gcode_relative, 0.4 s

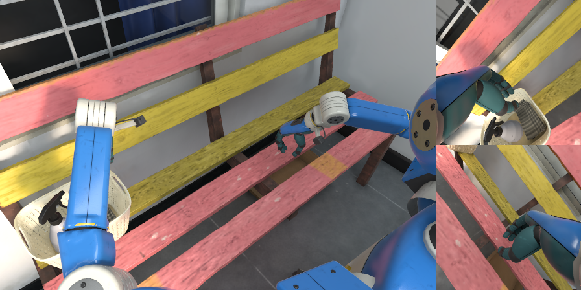R 486 -231 152, -10 -3 -99, 96 25 -11, 24, tips 16 28 123, 21 66 124, 4 69 124. L 707 264 277, -4 0 -100, -100 1 4, 19, tips 16 -30 124, 21 -63 125, 4 -65 125. Base. Camera 113 395 866, 53 -46 -71, -64 -77 2

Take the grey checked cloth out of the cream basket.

T1 G91 G1 X0.6 Y2.1 Z-0.8 A0.0 B0.0 C0.0 S31.9
T1 M100 (thumb) -0.9 -6.1 1.3
T1 M100 (index) 0.0 5.5 1.2
T1 M100 (middle) 0.0 3.0 1.0
T2 G91 G1 X12.1 Y50.9 Z-38.6 A0.0 B2.0 C-0.1 S24.8
T2 M100 (thumb) -0.4 4.6 0.6
T2 M100 (index) 0.0 -3.4 0.1
T2 M100 (middle) 0.0 -2.2 0.1
